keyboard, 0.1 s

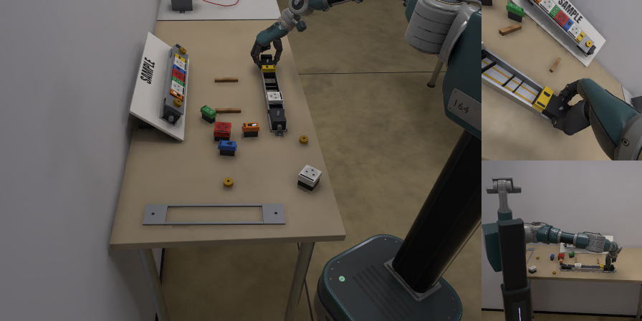R 104 711 1204, 1 100 -1, -100 1 -7, 34, tips 15 22 124, 24 71 125, 6 71 125, -10 43 56, -22 42 51. Base. Camera 744, 1 70 71, 100 -2 0

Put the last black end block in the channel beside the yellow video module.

> d1 f3 x15
